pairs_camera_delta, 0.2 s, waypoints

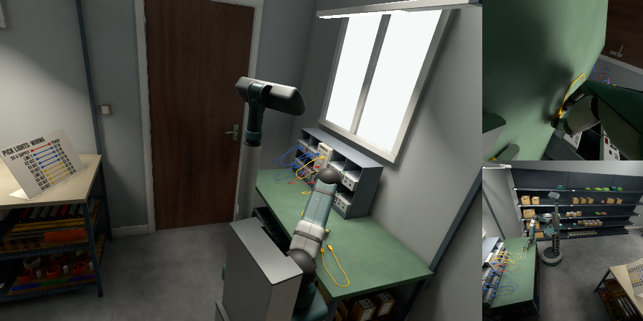R 462 387 1449, 79 33 51, -45 -25 86, 4, tips 16 33 125, 16 58 126, 7 45 63. Base. Camera 918, 10 -91 -41

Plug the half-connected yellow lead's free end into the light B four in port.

position x=+2 y=-16 z=-7 rotation rx=+0.0 ry=+0.1 rz=+0.1 grip=-4 thumb thumb_x=+1 thumb_y=+16 thumb_z=-5 index index_x=+3 index_y=-15 index_z=-6 middle middle_x=+0 middle_y=+0 middle_z=+0 | base forward=+0 left=+0 turn_left=+0.0
